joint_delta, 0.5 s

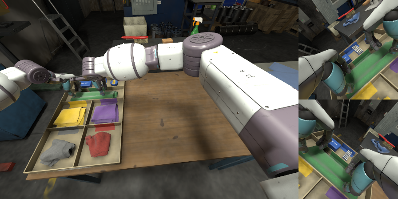R joints 111 5 -102 84 53 -67 81, 746 244 878, -7 1 -100, 98 17 -7, 32, tips 22 32 153, 30 84 155, 6 85 155. L joints 86 68 -70 99 66 -53 24, 750 416 878, -7 0 -100, -98 18 7, 34, tips 22 -31 154, 30 -85 155, 6 -85 155. Torso joints 456. Base. Head -6 50. Camera 205 -8 1408, 63 -6 -77, -10 -100 0

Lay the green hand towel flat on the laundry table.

R496501495502484502506498t500500500i500498500m500498500 L492499499499491512504498t500499500i500501500m500501500
